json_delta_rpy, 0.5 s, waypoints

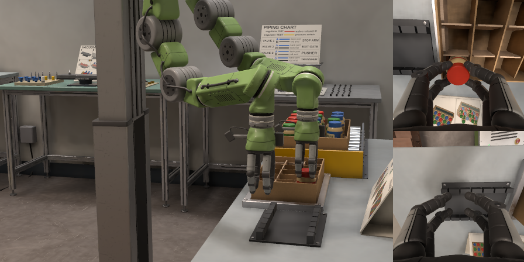R 363 -441 62, 0 -1 -100, 9 100 -1, 24, tips 19 -20 146, 18 20 146, -18 20 146, -18 -20 147. L 474 -190 36, 0 0 -100, 10 100 0, 20, tips 19 17 146, 18 -19 146, -18 -20 146, -18 19 146. Base. Camera 454 -1881 474, -17 97 -19, 99 17 -1

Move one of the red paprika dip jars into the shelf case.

{"right": {"position": {"x": 0.1, "y": -0.1, "z": -0.1}, "rotation": {"roll": -0.1, "pitch": 0.0, "yaw": 0.0}, "thumb": {"thumb_x": 0.0, "thumb_y": 0.4, "thumb_z": -0.3}, "index": {"index_x": 0.0, "index_y": 0.2, "index_z": 0.0}, "middle": {"middle_x": 0.0, "middle_y": 0.2, "middle_z": 0.0}, "ring": {"ring_x": 0.0, "ring_y": -0.2, "ring_z": -0.8}}, "left": {"position": {"x": 0.3, "y": -0.9, "z": -1.0}, "rotation": {"roll": 0.0, "pitch": 0.0, "yaw": -0.5}, "grip": 0.21, "thumb": {"thumb_x": 0.3, "thumb_y": 3.6, "thumb_z": 0.3}, "index": {"index_x": 0.0, "index_y": -3.8, "index_z": 0.4}, "middle": {"middle_x": 0.0, "middle_y": -3.3, "middle_z": 0.4}, "ring": {"ring_x": 0.0, "ring_y": 3.7, "ring_z": 0.5}}}
